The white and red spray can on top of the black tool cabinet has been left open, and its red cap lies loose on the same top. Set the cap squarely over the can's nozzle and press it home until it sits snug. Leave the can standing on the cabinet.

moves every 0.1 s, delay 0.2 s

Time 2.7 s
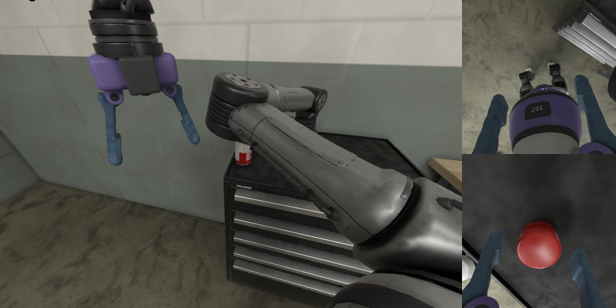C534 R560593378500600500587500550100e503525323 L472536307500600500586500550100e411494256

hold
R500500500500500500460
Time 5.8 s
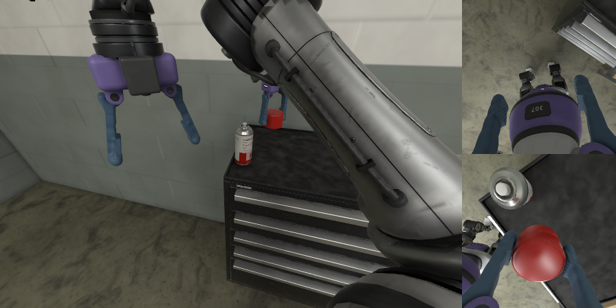C534 R532555384500600500587500550066e508493308 L472536307500600500586500550100e411494256

R460500509e495507502
R476500505
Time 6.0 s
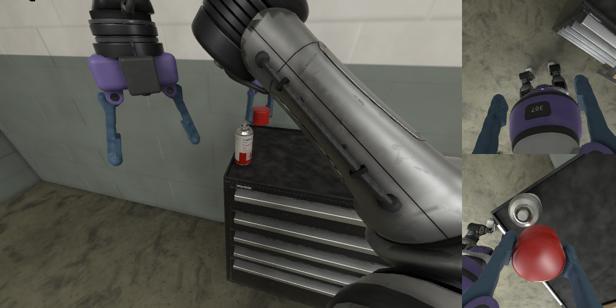C534 R522554386501600500587500550066e505495308 L472536307500600500586500550100e411494256

R492500502
hold
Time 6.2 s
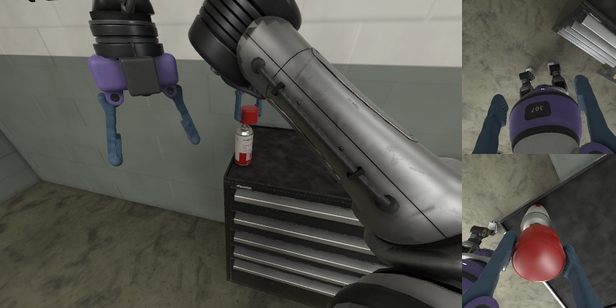C534 R514554388500600500586500550066e504497308 L472536307500600500586500550100e411494256

R501500500
hold
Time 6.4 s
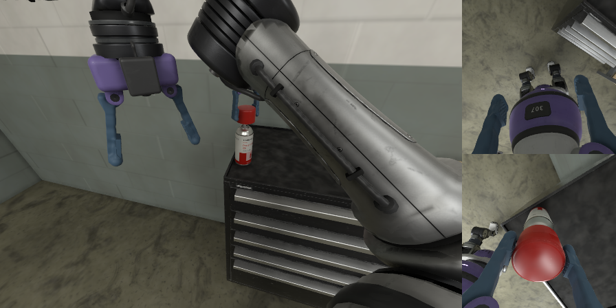C534 R513554388500600500587500550066e503497309 L472536307500600500586500550100e411494256

hold
R499507501
R498514502
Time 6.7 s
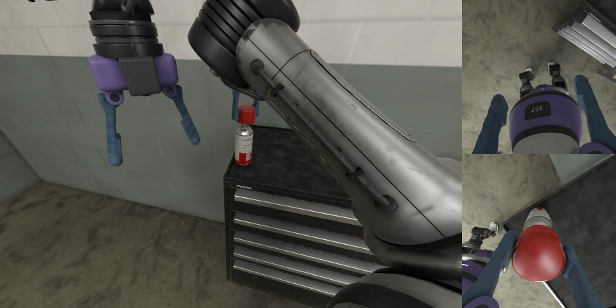C534 R513554388500600500587500550066e504497309 L472536307500600500586500550100e411494256

R498516502
R499515501
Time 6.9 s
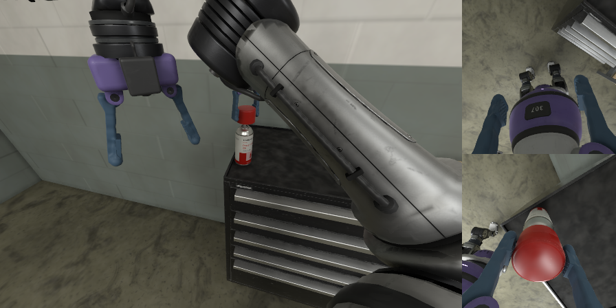C534 R513555388500600500587500550066e503498309 L472536307500600500586500550100e411494256

R499514500
R499513500
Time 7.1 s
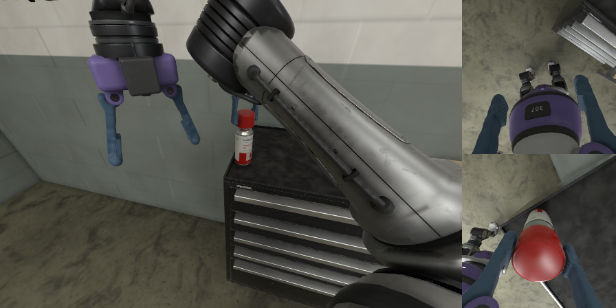C534 R512559389500600500587500550066e503499309 L472536307500600500586500550100e411494256

R500513501
R500512501
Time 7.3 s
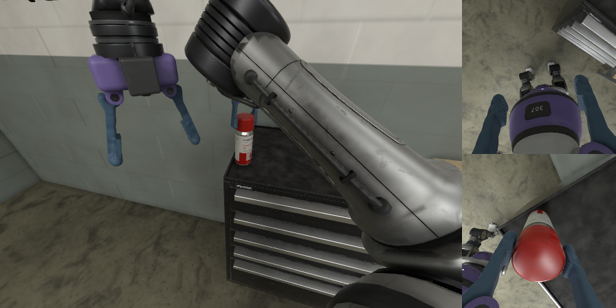C534 R512562389500600500587500550066e502501310 L472536307500600500586500550100e411494256

R499511500e501500501
R499512501e502498500
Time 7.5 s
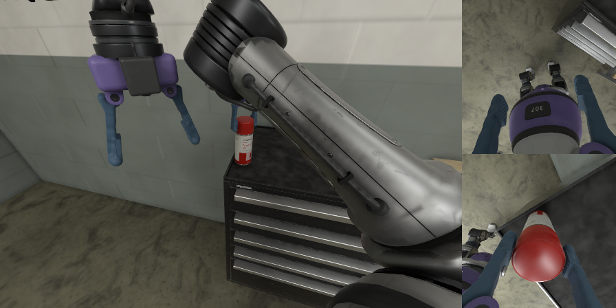C534 R512565389500600500587500550066e501502310 L472536307500600500586500550100e411494256

Re501501500
hold
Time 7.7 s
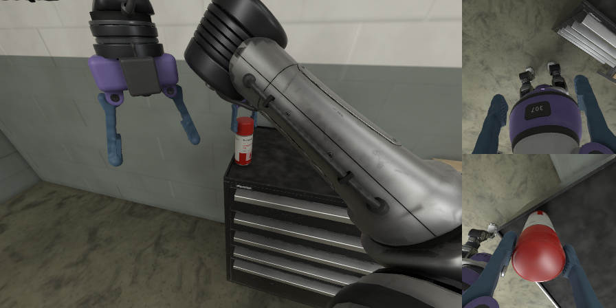C534 R512565390500600501587500550066e502501311 L472536307500600500586500550100e411494257

hold
hold
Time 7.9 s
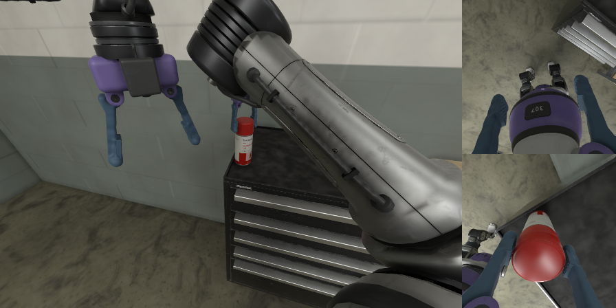C534 R512565390500600500587500550066e503500311 L472536307500600500586500550100e411494257

hold
R499505501
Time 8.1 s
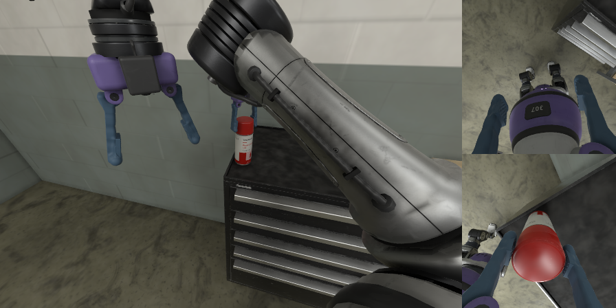C534 R512564390500600501587500550066e503500311 L472536307500600500586500550100e411494257

R499498500
R499495500
R500492500
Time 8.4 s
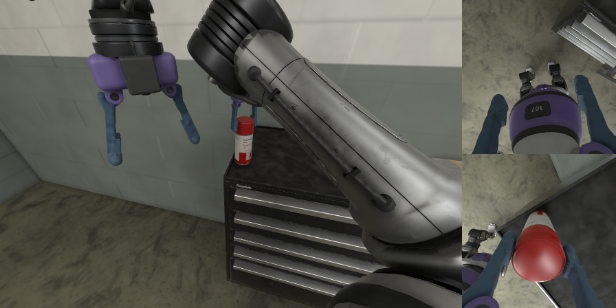C534 R512564389500600500587500550066e503500311 L472536307500600500586500550100e411494257

hold
hold
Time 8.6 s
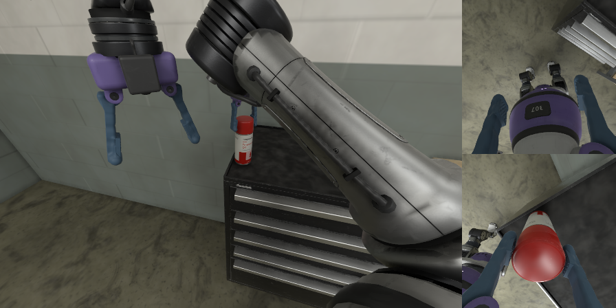C534 R512564389500600500587500550066e503500309 L472536307500600500586500550100e411494256

hold
hold
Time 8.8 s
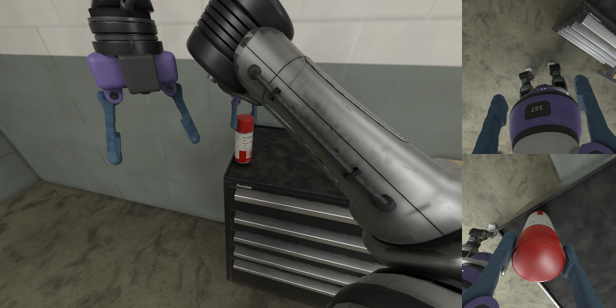C534 R512562389500600500587500550066e503499310 L472536307500600500586500550100e411494256

hold
R500502500
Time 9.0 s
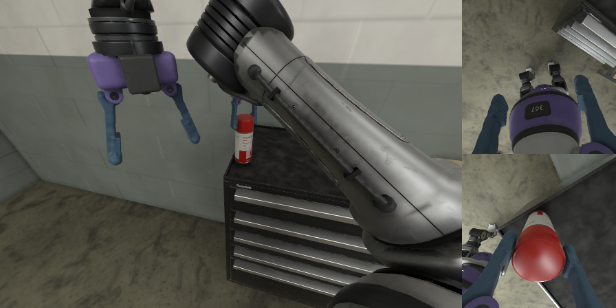C534 R512563389500600500587500550066e503499310 L472536307500600500586500550100e411494256

R500505500
R500504500
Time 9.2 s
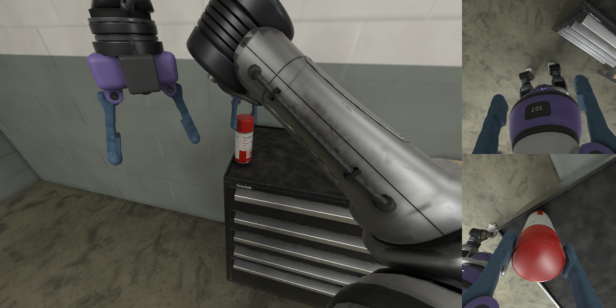C534 R512563389500600500587500550066e503499310 L472536307500600500586500550100e411494256

R500502500500500500534
hold
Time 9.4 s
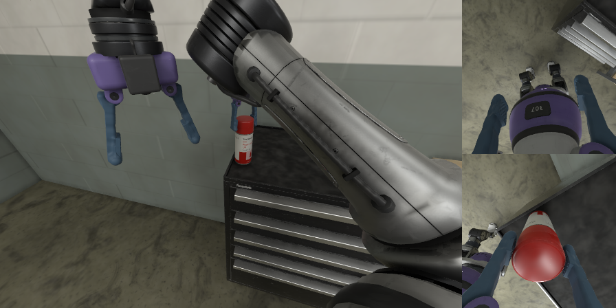C534 R512564389500600500587500550066e503500310 L472536307500600500586500550100e411494256

hold
hold
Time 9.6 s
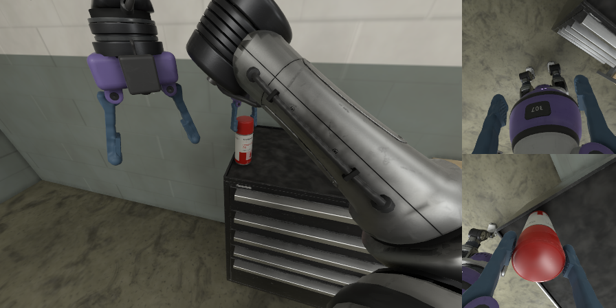C534 R512564389500600500587500550066e502500310 L472536307500600500586500550100e411494256

hold
hold
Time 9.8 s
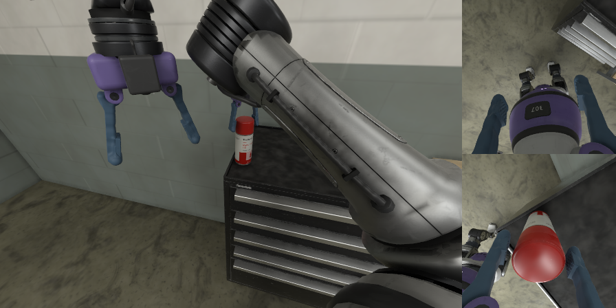C534 R512564389500600500587500550096e502500310 L472536307500600500586500550100e411494256

R500498499
R500488499
